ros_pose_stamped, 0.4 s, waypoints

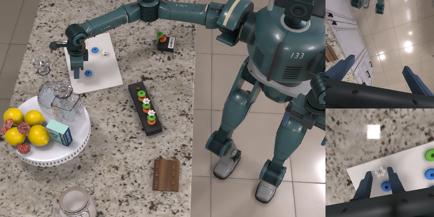R 449 -673 39, 9 -10 -99, -73 -68 0, 35. L 434 207 353, 0 0 -100, 0 100 0, 110. Base. Camera 1266 259 1526, -48 -31 -83, -55 84 0
right_pose: {position: {x: 0.4490, y: -0.6731, z: 0.0394}, orientation: {x: 0.915, y: -0.398, z: 0.063, w: 0.028}}
right_gripper: {position: 0.0348}
left_pose: {position: {x: 0.4340, y: 0.2068, z: 0.3533}, orientation: {x: 0.000, y: 1.000, z: 0.000, w: 0.000}}
left_gripper: {position: 0.1100}
base: {forward: 0.0000, left: 0.0000, turn_left: 0.000}

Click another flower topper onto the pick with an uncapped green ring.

right_pose: {position: {x: 0.4490, y: -0.6731, z: 0.0194}, orientation: {x: 0.916, y: -0.394, z: 0.067, w: 0.028}}
left_pose: {position: {x: 0.4338, y: 0.2065, z: 0.3534}, orientation: {x: 0.000, y: 1.000, z: 0.000, w: 0.000}}
base: {forward: -0.0002, left: 0.0002, turn_left: 0.000}
